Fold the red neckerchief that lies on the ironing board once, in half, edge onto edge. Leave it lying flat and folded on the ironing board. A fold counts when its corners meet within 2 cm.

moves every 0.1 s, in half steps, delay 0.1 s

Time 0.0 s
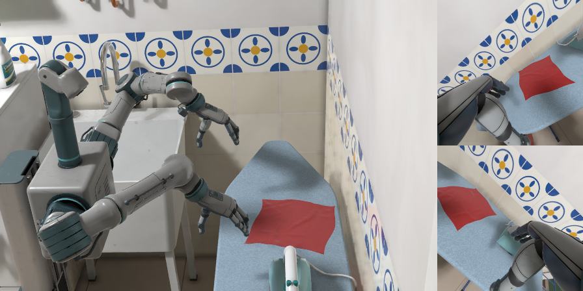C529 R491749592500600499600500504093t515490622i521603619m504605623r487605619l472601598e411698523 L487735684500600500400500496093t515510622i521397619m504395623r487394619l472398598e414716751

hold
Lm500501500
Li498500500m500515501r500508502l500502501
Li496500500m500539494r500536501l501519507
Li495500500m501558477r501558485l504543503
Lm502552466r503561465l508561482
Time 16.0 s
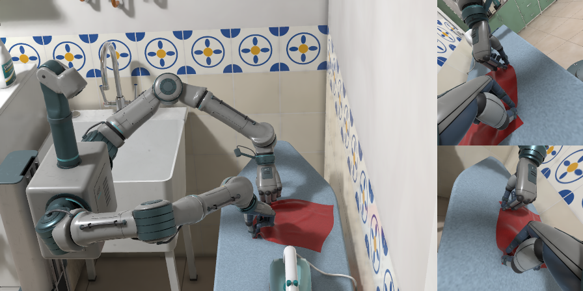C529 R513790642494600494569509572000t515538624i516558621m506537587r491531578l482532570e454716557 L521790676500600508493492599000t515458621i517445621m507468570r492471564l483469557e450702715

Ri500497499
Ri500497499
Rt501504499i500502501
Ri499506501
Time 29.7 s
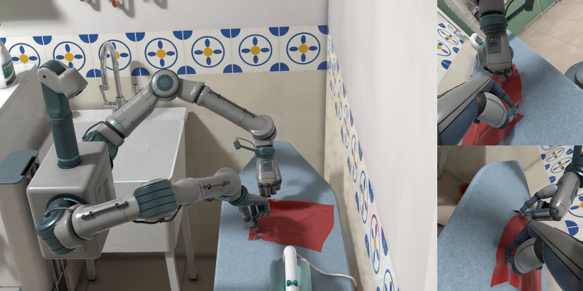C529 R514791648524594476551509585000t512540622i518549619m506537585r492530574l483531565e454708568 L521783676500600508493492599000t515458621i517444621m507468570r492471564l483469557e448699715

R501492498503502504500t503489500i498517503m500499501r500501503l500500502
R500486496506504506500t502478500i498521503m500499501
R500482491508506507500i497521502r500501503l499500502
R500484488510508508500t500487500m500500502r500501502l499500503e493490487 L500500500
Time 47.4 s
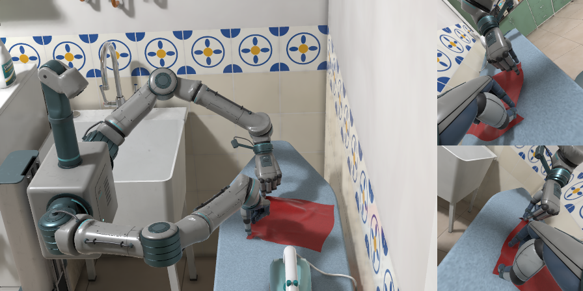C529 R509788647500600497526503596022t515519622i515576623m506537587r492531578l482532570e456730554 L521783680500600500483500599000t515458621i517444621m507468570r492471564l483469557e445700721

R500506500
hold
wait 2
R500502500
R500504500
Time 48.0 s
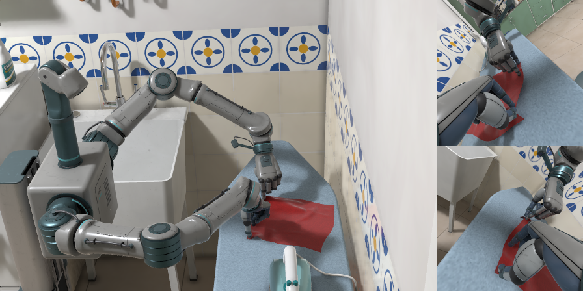C529 R509789647500600497526503596022t515519622i515576623m506537587r492531578l482532570e456731554 L521783680500600500483500599000t515458621i517444621m507468570r492471564l483469557e445700721

R500506500
R500508500
R500508500
R500510500
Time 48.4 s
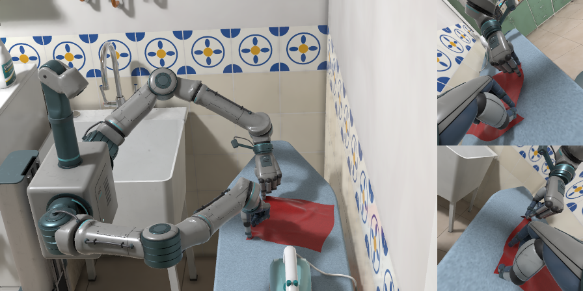C529 R509790647500600497526503596022t515519622i515576623m506537587r492531578l482532570e456731554 L521783680500600500483500599000t515458621i517444621m507468570r492471564l483469557e445700721

hold
Ri500500499
hold
Ri500501499
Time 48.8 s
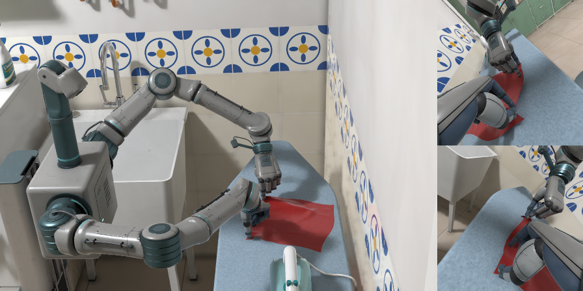C529 R509790647500600497526503596022t515519622i515576623m506537587r492531578l482532570e456731554 L521783680501600500483500599000t515458621i517444621m507468570r492471564l483469557e445700721

Rt500501499
hold
hold
Rt500504500i500496500
R500510500499500502500i500496501
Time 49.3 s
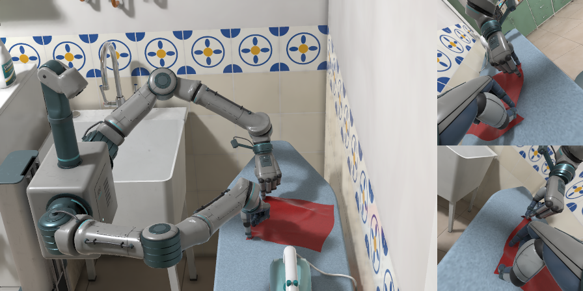C529 R509790647500600497526502596023t515518621i515576622m506537587r492531578l482532570e456731554 L521783680500600500483500599000t515458621i517444621m507468570r492471564l483469557e445700721

R501510503
Rt500504500
R502510501497500501500t500504500i501491499
Ri501490499
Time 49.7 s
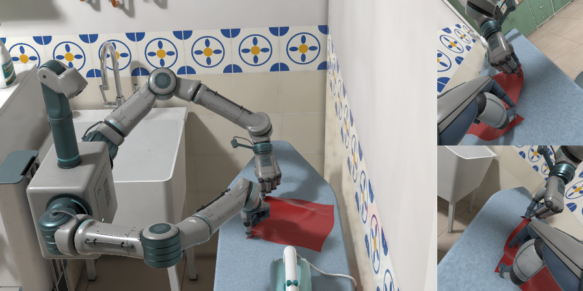C529 R509790647500600498526502596019t515521622i515573623m506537587r492531578l482532570e456731555 L521783680501600500483500599000t515458621i517444621m507468570r492471564l483469557e445700721

R502510501t500504500
R500508500t500504500i500495500
R500508500i500497500 Lt501492497
R502510501t500505500i500498500
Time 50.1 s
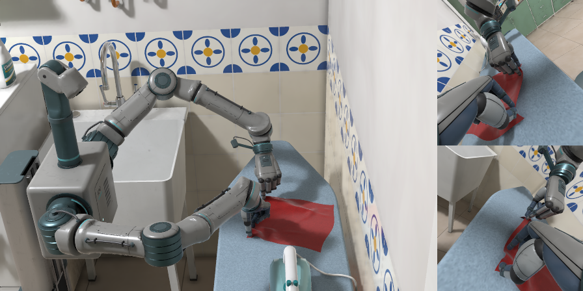C529 R510790648500600497526503596013t515523622i515566623m506537587r492531578l482532570e456731555 L521783680500600500483500599000t515458621i517444621m507468570r492471564l483469557e445700721

R503510504i501496500
Rt501501500i501495499
R503508504i501495499
hold
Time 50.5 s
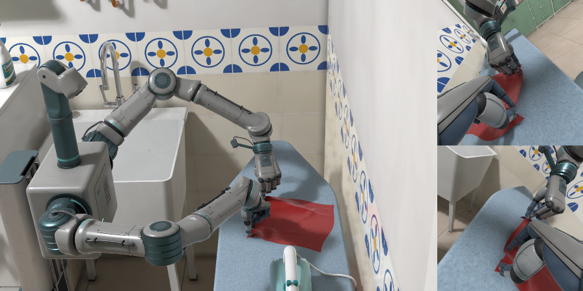C529 R510790648500600496526504596013t515522622i516564622m506537587r492531578l482532570e456731556 L521783680501600500483500599000t515458621i517444621m507468570r492471564l483469557e445700721

R503510504i499503501
R501508503500500500500
R500508504
R502508505499500502500i501498500
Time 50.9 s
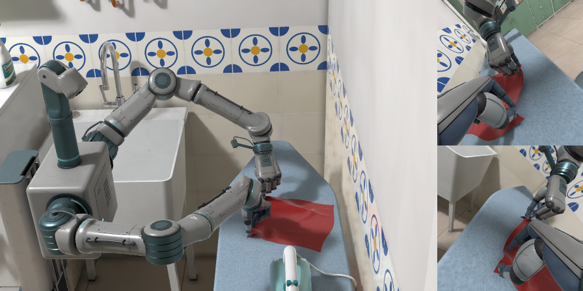C529 R510790649499600496526504596015t515520622i516563622m506537587r492531578l482532570e457731557 L521783680501600500483500599000t515458621i517444621m507468570r492471564l483469557e445700721

Ri501496499
R501510503i501496499
R501510503
R501508503497500501500i499504501
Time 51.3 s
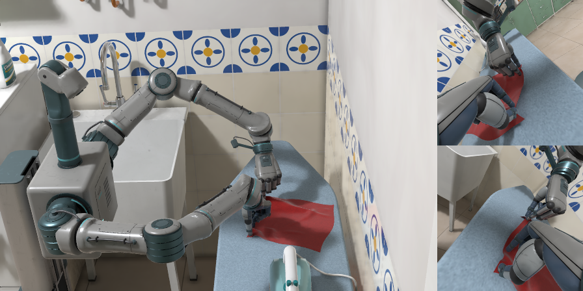C529 R510790649499600495526505596013t515520623i516560622m506537587r492531578l482532570e457731558 L521783680500600500483500599000t515458621i517444621m507468570r492471564l483469557e445700721

R502508505
hold
R503510504i500499500
R503510504499500502500i501497500
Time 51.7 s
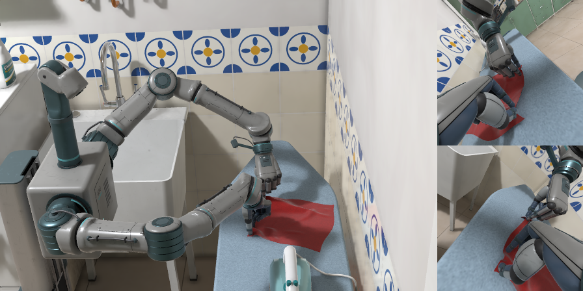C529 R510790650499600494526506596011t515521622i516559622m506537587r492531578l482532570e457730559 L521783680500600500483500599000t515458621i517444621m507468570r492471564l483469557e445700721

R503508504
R503508504497500501500i501496499
R501508503i500496499
R501508503t499503499i500496499
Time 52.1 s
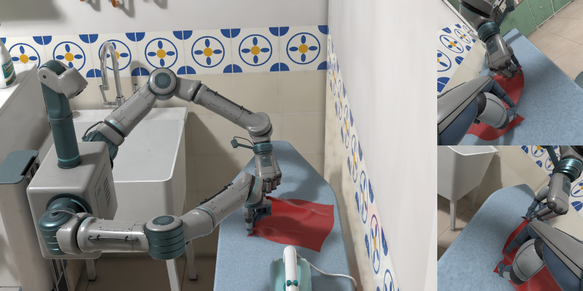C529 R511790651498600492526508596011t516520623i517556621m506537587r492531578l482532570e458730561 L521783680500600500483500599000t515458621i517444621m507468570r492471564l483469557e445700721

R501508503499500502500
R503508504i501496499
R503508504498500499500t500505500i500499500
R503508504498500499500t501511498i501495498m500499498r500500498l501500499
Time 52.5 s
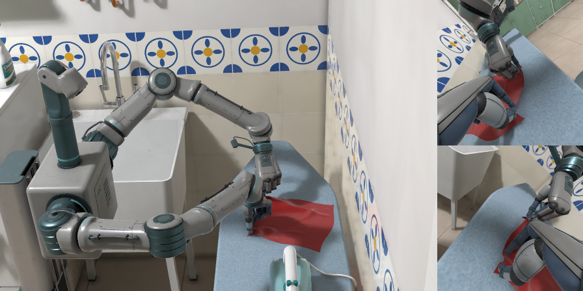C529 R511791651497600491526509596010t515519622i517552620m506537587r492531578l482532570e458730562 L521783680500600500483500599000t515458621i517444621m507468570r492471564l483469557e445700721

Rt501517497i502492497m500498496r500499496l501499496
Rt501517497i502491497m500498496l502499496
Rm500498496r500499496l502499496
Rt501512498i500495498m500498496r500499496l502500496
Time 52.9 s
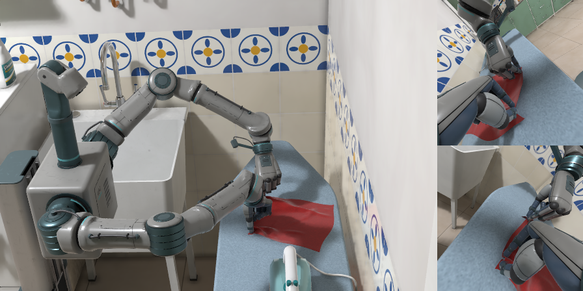C529 R511791651498599490526510596000t515526621i519544617m506535584r492531575l482531567e458729563 L521783680500600500483500599000t515458621i517444621m507468570r492471564l483469557e445700721

Rm500498496r500499496l501499496
Rt501512498m500499496r500499496l501499496
Ri501496498m501499496r500499496l500499496
Rt501513497m501499496r500499496
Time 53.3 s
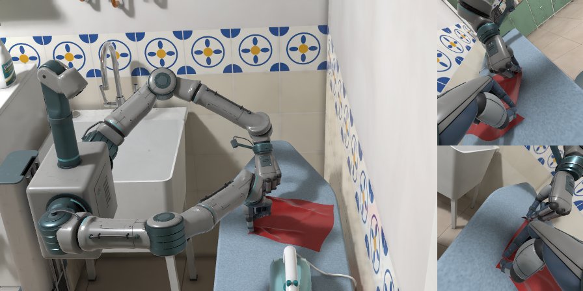C529 R511791651498599490526510596000t515528622i519543617m506533579r492529571l484530562e458729563 L521783680501600500483500599000t515458621i517444621m507468570r492471564l483469557e445700721

Rm500499496r500499496
Rm500499496r500499496l501501498
Rm500500496r500500496
R499504502502502501500 L500500500
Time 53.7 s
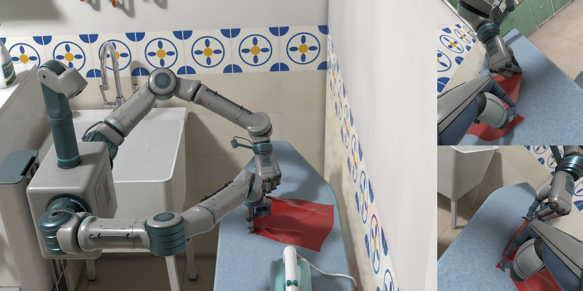C529 R511791651498599490526510596000t515529622i520544617m507532574r492528567l483530559e458729563 L521783680501600500483500599000t515458621i517444621m507468570r492471564l483469557e445700721

R496496503503504499500m500501498r500500497l500501499 L497500501500498500500
R490484501505508498500t502511497m500501498 L489498503500494500500
R482472499508512498500t502510497r500500497 L476496505500494500500
R475470500508514498500 L468494505500494500500
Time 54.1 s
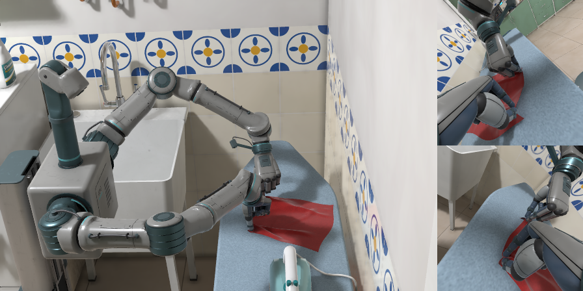C529 R510789652498600492529508595000t514532621i520544617m507532571r492528565l483531556e458728561 L520783680500600500481500598000t515458621i517444621m507468570r492471564l483469557e443699722

R469476501508512498500 L463494505499494502500
R469482501507510499500 L462498506499494502500
R471486502505510498500 L462500506500494500500
R474490502504508500500e491488483 L468498505500496500500
